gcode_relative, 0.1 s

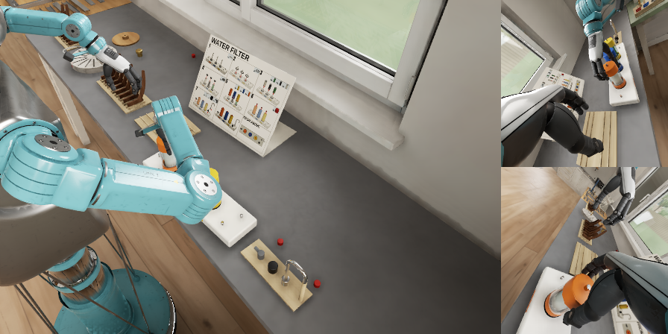R 410 25 152, 0 0 -100, 39 92 0, 77, tips 15 1 124, 24 93 125, 6 93 125. L 422 252 234, 0 0 -100, -58 82 0, 62, tips 15 -8 125, 24 -85 126, 6 -85 126. Base. Camera 2 -773 948, 48 49 -73, 71 -70 0

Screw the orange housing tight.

T1 G91 G1 X0.0 Y0.0 Z0.0 A0.0 B-0.1 C6.1 S76.8
